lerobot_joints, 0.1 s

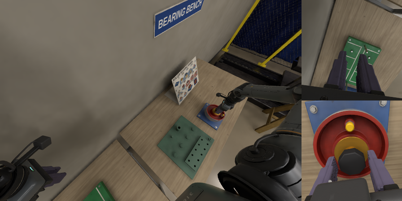R joints 17 95 -73 77 -35 16 -117, 194 -723 993, 0 1 -100, -31 95 1, 54. L joints 145 48 -125 132 -74 32 -78, 358 240 1352, 0 0 -100, -91 -42 0, 21. Torso joints 645. Base. Head -34 59. Camera 216 -38 1762, 42 -29 -86, -57 -82 0
{"right_j1.pos": 16.9, "right_j2.pos": 95.0, "right_j3.pos": -72.8, "right_j4.pos": 76.7, "right_j5.pos": -35.4, "right_j6.pos": 16.2, "right_j7.pos": -117.4, "right_grip.pos": 57, "left_j1.pos": 145.2, "left_j2.pos": 48.5, "left_j3.pos": -124.7, "left_j4.pos": 132.4, "left_j5.pos": -73.9, "left_j6.pos": 31.6, "left_j7.pos": -77.9, "left_grip.pos": 22, "t1.pos": 644.5, "forward.pos": 0.0, "left.pos": 0.0, "turn_left.pos": 0.0, "pan.pos": -34.5, "tilt.pos": 59.1}

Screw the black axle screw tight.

{"right_j1.pos": 16.9, "right_j2.pos": 94.9, "right_j3.pos": -72.8, "right_j4.pos": 76.6, "right_j5.pos": -35.4, "right_j6.pos": 16.1, "right_j7.pos": -117.4, "right_grip.pos": 15, "left_j1.pos": 145.2, "left_j2.pos": 48.5, "left_j3.pos": -124.7, "left_j4.pos": 132.4, "left_j5.pos": -73.9, "left_j6.pos": 31.6, "left_j7.pos": -77.9, "left_grip.pos": 22, "t1.pos": 644.5, "forward.pos": -0.2, "left.pos": 0.0, "turn_left.pos": 0.0, "pan.pos": -34.5, "tilt.pos": 59.1}
